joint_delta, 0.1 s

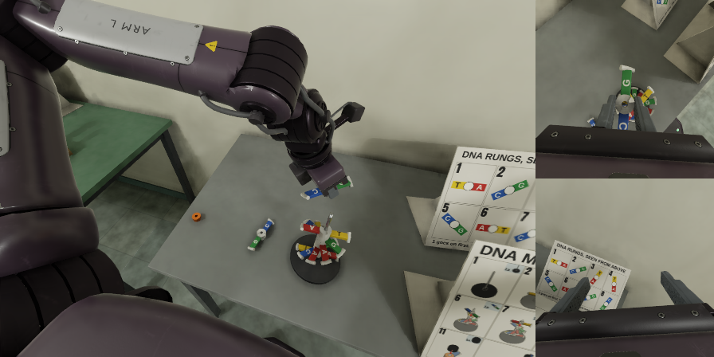R joints 35 108 -42 65 3 58 -105, 509 -668 456, 91 36 -20, 41 -80 43, 110. L joints 135 40 -113 126 -55 12 -42, 446 50 277, 34 -31 -89, -68 -74 0, 27. Torso joints 689. Base. Head 26 47. Camera 125 33 620, 61 30 -73, 44 -90 0

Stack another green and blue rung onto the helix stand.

R498499502499500500500500 L491481514529502477543473 B500500500 E500500
